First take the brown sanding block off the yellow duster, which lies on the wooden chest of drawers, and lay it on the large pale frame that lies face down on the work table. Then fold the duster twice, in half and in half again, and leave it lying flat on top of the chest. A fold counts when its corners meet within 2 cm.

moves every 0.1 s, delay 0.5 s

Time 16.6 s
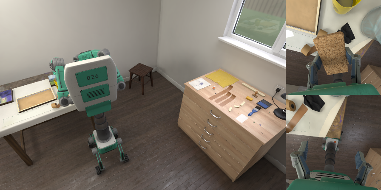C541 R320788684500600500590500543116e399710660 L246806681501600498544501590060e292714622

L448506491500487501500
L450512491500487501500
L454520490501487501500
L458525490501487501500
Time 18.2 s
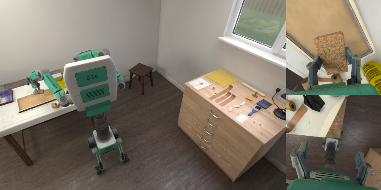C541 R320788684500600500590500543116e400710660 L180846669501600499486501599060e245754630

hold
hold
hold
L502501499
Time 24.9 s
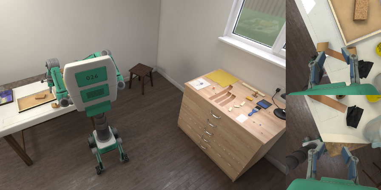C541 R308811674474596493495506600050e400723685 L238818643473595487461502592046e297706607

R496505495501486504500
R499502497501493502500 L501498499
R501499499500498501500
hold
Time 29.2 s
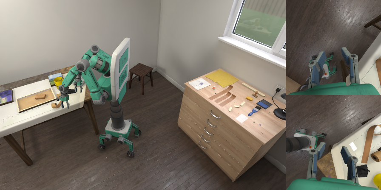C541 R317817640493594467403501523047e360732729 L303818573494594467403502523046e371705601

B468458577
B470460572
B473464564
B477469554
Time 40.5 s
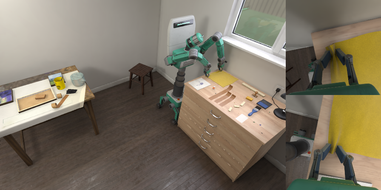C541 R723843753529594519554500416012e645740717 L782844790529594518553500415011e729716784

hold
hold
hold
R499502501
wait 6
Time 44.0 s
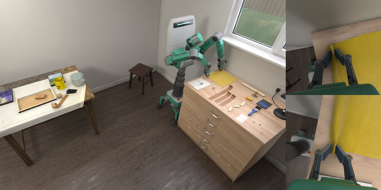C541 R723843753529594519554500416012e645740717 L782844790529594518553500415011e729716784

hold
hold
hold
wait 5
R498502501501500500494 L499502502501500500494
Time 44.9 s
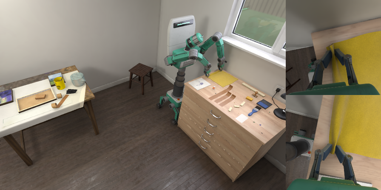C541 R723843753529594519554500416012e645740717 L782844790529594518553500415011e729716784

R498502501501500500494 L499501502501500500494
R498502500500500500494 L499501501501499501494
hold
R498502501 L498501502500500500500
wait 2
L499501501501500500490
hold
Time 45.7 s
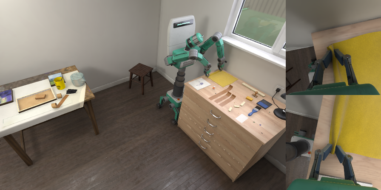C541 R723843753529594519554500416007e645740717 L782844790528594519554501416005e729716784

hold
hold
hold
hold
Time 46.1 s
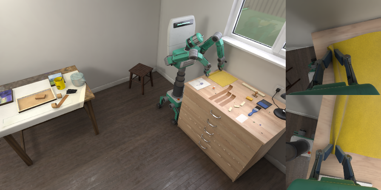C541 R723843753529594519554500416006e645740717 L782844791528594519554500416006e729716784

hold
hold
L499502501
hold
L499501501
R499502501
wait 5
R498502501
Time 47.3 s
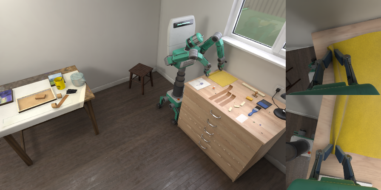C541 R723843753529594519554500416006e645740717 L782844791529594519554501416005e729716783

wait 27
R500490497 L501489497
R503478492 L504477493
R508466486 L508465487
R510462484 L511459483
R513460481 L514457479
R516462478 L516459477
R519465473 L519464472e507496512
R521470467 L522470468e514501503
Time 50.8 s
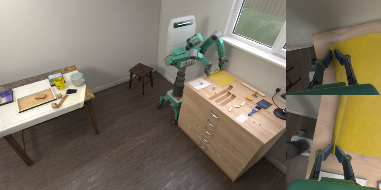C541 R725836750529594519554500416006e642739715 L784836788528594519554501416005e726712789

R523482463 L524482463500500501500e519509490
R525497463 L525494461e523515479
R525513466 L523511462e526522472
R523522470 L521523466499500499500e527526470
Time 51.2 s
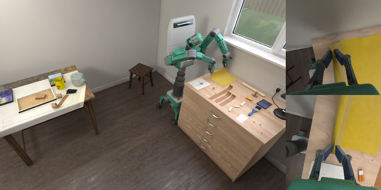C541 R732820741529594519554500416006e639739711 L791820778528594519554501416005e724707797

R518529475 L516531472
R514530478 L512531478
R510529483 L508529483
R506526486 L506525487
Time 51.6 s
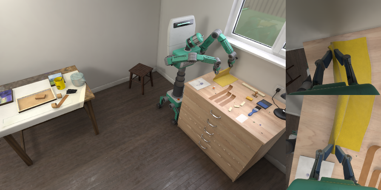C541 R742818725528594519554501416006e643748708 L802817762527594520554502416005e732712791

R504522491 L505522492
R503518494 L504517495
R501510497 L502510498
hold
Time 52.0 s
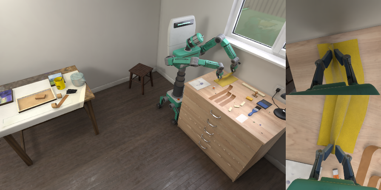C541 R749831715528594519554501416006e650761708 L808830752527594520554502416005e740723780

hold
R498498501
hold
L499499500
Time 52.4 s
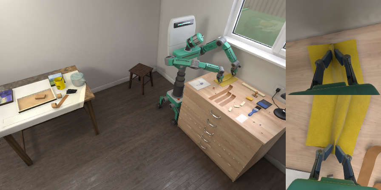C541 R751839712528594519554501416006e652767708 L810838749527594519554502416005e743728776

R500499499 L501501498
R501500497 L504503495
R502500497 L504503495
R501500498500500500540 L503502496500500500540
R500499499500500500540 L501500499500500500540
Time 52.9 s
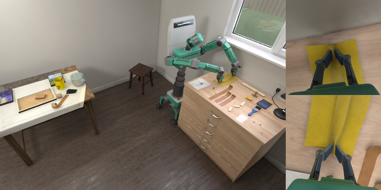C541 R751839712529594519554500416006e652767708 L810839749528594519554501416005e743728775

R499498500500500500540 L499499500500500500540
R498498501500500500540 L499498501500500500540
R498498501500500500540 L498498500500500500536
R498498501500500500533
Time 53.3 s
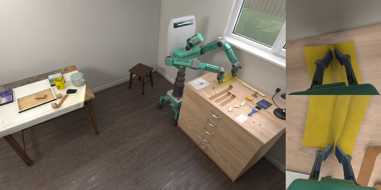C541 R753839711529594519554500416006e653769709 L812840747527594519554502416005e745731774

hold
R498499501 L499498501
hold
hold
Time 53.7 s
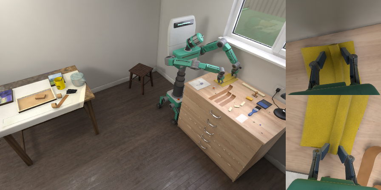C541 R753840711528594519554501416046e654769709 L812841747527594519554502416045e746731774

R497496500 L498497500
R495484498 L495491499
R490470495e492488495 L492483498500501500500
R482457492e484479490 L490476496500505501500
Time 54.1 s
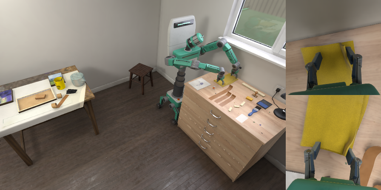C541 R753840711528594519554501416070e654770709 L812841747527594519554502416069e746731774

R473452489 L490473495500510502500
R464456487 L487471494500515503500
R457464485499500502500 L484470493501517504500
R452475483 L481471491501518504500e502485520
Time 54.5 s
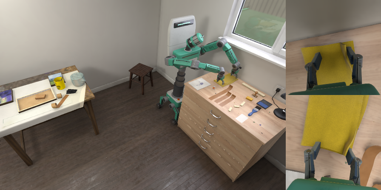C541 R752836710528594519554501416070e652766708 L812839746527594519554502416070e744729775

R449483482499500503500 L480473490501518504500
R447490482e459486481 L476480489501518505500
R446493483499500503500e458489482 L471485488501518505500
R449496484499500503500 L468490488501518505500
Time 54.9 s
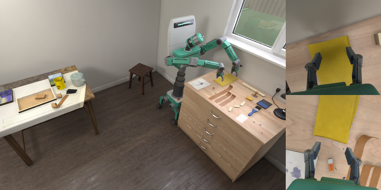C541 R741819705528594519554500416070e638752701 L807828744527595515539504408070e741722782

R454496487499500503500 L467493488501518504503
R462498489499500503500 L466498489501518505503
R470499491499500503500 L466500488501518505493
R483499494 L467501489501518505500
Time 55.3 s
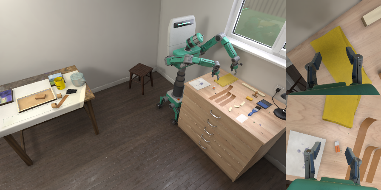C541 R720812698526595517554500416070e619743693 L798819740524597510514507401069e740716790

L468500490501518504486
L467500490500518505500
R499499501 L467501490500519505495
L469501491501519505500e509504500
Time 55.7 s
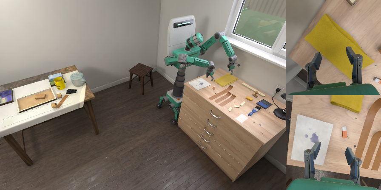C541 R702811693523596515554500416070e606739691 L785817734520598506487508401072e739714792

L471500492501518505496e510505500
L473500493501518505500e511505499
L475500493501518504497e511506498
L477499494501518504500e511506498
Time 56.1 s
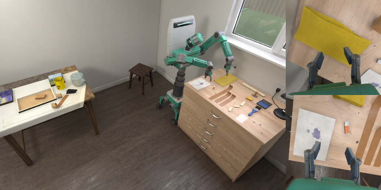C541 R700811692522596515554501416070e605739691 L771818730514599502461508408055e739713793

L478499494501518505500
L480499495500518505500
L483499496500517505500
L490498498500511503500
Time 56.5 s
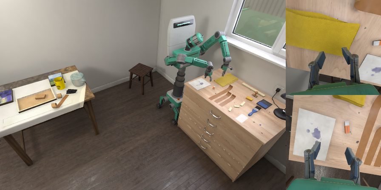C541 R700811692521597515554501416070e605739691 L760819726509600501437506422046e742714794

L496498500
hold
hold
hold
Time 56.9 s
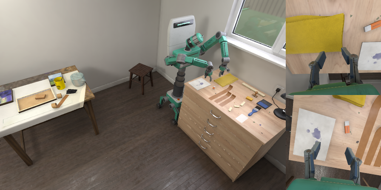C541 R700811692521597515554501416070e605739691 L751819723502600500419502441046e746716794

hold
L499499501
L500500501
hold
R500498501
hold
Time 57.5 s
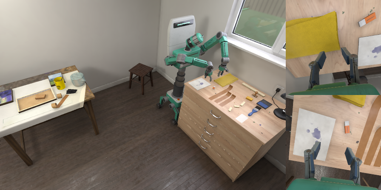C541 R700811692521597515554501416070e605739691 L750819723501600501415501447046e747716794

hold
L504509493
L509520486500501500500
L512529483501501500500
L512530484
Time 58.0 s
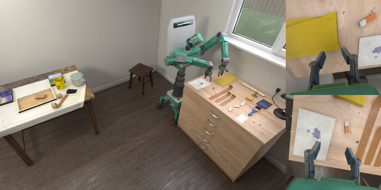C541 R700811692521597515554501416070e605739691 L750819723501600501416501447046e747717794

L508529488500501500500
L504526493
L501522497499501499500
R498499501 L500518499499501499500
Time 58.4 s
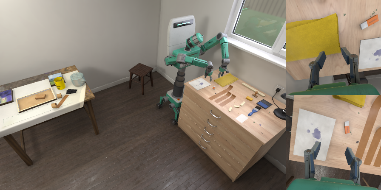C541 R700811692522597515554501416070e605739691 L753825719500600501415501447046e749722787

L499509500
hold
L499498501
hold
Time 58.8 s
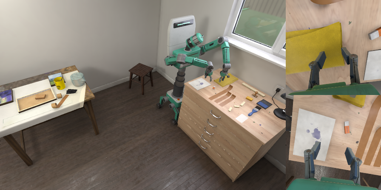C541 R700811692521597515554501416070e605739691 L756838715500600502415501448046e751729780

hold
L499500500
L499501501
L499502501
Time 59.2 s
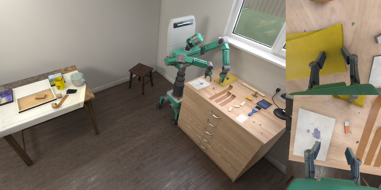C541 R700811692521597515554501416070e605739691 L756842714501600501414501449046e751731778

L499501501
L499501500
L499502501500500500490
L499502501500500500490
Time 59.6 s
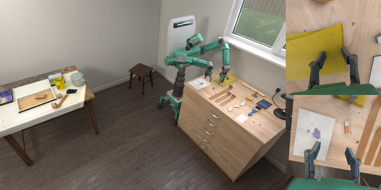C541 R700811692521597515554501416070e605739691 L756842714501600501414501449046e751731778

L499502501500500500490
hold
L499501501500500500497
hold
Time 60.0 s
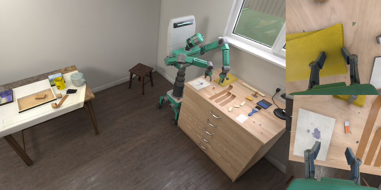C541 R700811692521597515554501416070e605739691 L756843714501600501414501449046e751731778

L499501501500500500490
hold
L499502500500500501497
hold
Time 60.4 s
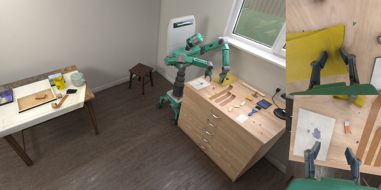C541 R700811692522597515554501416070e605739691 L756844714501600501414502449034e751731777

L499501501500500500490
hold
hold
hold
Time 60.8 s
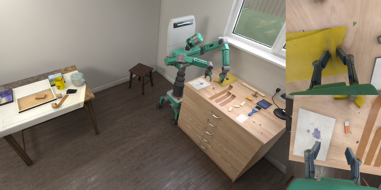C541 R700811692522597515554501416070e605739691 L756844714501600501414501449021e751732777

L499502501500500501493
L499502501500500501493
L499501501500500500495
L499502501500500500495
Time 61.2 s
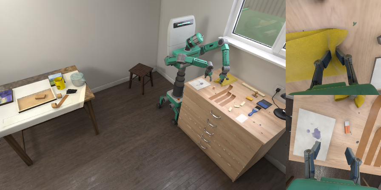C541 R700811692521597515554501416070e605739691 L756844714501600501414502449013e751732777

L499502501500500500495
hold
hold
L504490504501500499500
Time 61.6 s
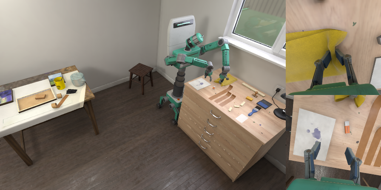C541 R700811692521597515554501416070e605739691 L756844714501600501414501449009e752732777

L509479508502500498500
L516470511502500496500
L521465513503500495500
L525463515503500495500
L528464517504500495500
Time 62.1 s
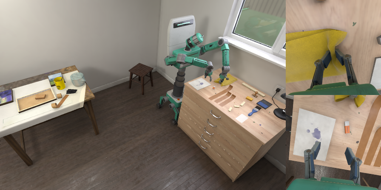C541 R700811692521597515554501416070e605739691 L757843715501600501414502449009e751731778

L532471521504500495500
L535479523504500495500e508495515
L536494524503500495500e511501510
L536507523503500494500e511506503
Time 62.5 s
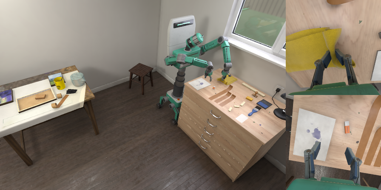C541 R700811692522597515554501416070e605739691 L765830719507600504414508449008e751724785

L533518521504500494500
L529521518503500495500
L522522515502500496500
L516521513502500496500
